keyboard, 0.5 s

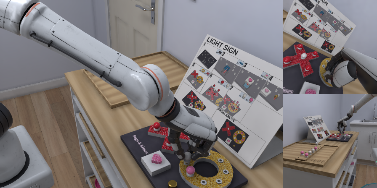R 133 564 559, 0 100 0, 96 0 27, 12, tips 21 50 176, 33 83 178, 9 83 177, -14 61 80, -31 60 72. Base. Camera 639, 0 54 84, 100 0 0

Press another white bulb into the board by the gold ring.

> f4 s1 x12
